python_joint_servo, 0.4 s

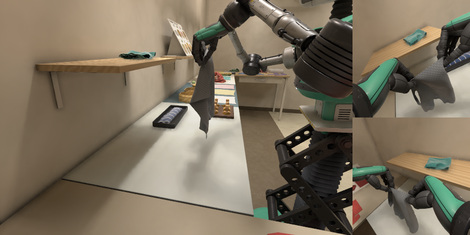R joints 75 28 -46 107 76 -70 57, 467 72 395, -21 64 -74, 91 40 9, 0, tips 15 40 125, 20 50 126, 4 47 125, -12 47 122, -28 49 109. L joints 84 68 -51 131 68 -82 69, 459 174 372, 20 -26 -95, -98 -11 -18, 0, tips 13 -37 125, 19 -49 125, 3 -48 126, -12 -47 121, -28 -49 110. Torso joints 279. Base. Camera 288 868 406, 34 -88 -33, -93 -36 0
right.servo_j([1.307, 0.486, -0.797, 1.863, 1.319, -1.225, 0.989])
right.gripper.move(0.000)
right.move_thumb(0.015, 0.040, 0.125)
right.move_index(0.020, 0.050, 0.126)
right.move_middle(0.004, 0.047, 0.125)
right.move_ring(-0.012, 0.047, 0.122)
right.move_little(-0.028, 0.049, 0.109)
left.servo_j([1.461, 1.193, -0.886, 2.290, 1.187, -1.427, 1.213])
left.gripper.move(0.000)
left.move_thumb(0.013, -0.037, 0.125)
left.move_index(0.019, -0.049, 0.125)
left.move_middle(0.003, -0.048, 0.126)
left.move_ring(-0.012, -0.047, 0.121)
left.move_little(-0.028, -0.049, 0.110)
torso.move(0.279)
base.move(0.000, 0.000, 0.000)

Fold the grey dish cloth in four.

right.servo_j([1.375, 0.469, -0.833, 1.865, 1.257, -1.285, 1.041])
right.gripper.move(0.001)
right.move_thumb(0.017, 0.062, 0.116)
right.move_index(0.019, 0.037, 0.120)
right.move_middle(0.005, 0.042, 0.122)
left.servo_j([1.417, 1.295, -0.848, 2.294, 1.261, -1.325, 1.168])
left.gripper.move(0.038)
left.move_thumb(0.015, -0.017, 0.124)
left.move_index(0.021, -0.075, 0.126)
left.move_middle(0.004, -0.073, 0.126)
left.move_ring(-0.013, -0.076, 0.123)
left.move_little(-0.028, -0.076, 0.110)
